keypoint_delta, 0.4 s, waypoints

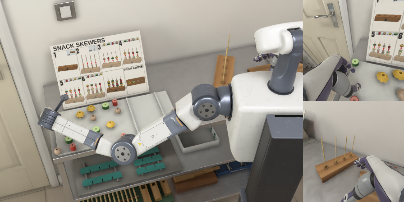R 497 1108 1365, -48 88 -2, -30 -14 94, 96, tips 15 -12 123, 21 106 124, 4 106 125, -13 107 122, -28 104 102. L -414 1201 1135, 31 87 39, 79 0 -62, 21, tips 15 -22 124, 15 -71 126, 6 -44 74, -10 -40 66, -22 -39 60. Base. Camera 1261, -1 69 72, 100 1 0

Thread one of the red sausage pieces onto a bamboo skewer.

R500500500 L541493443460499539445499508t500500501i500500500m500500500r500500500l500500500 B500500500
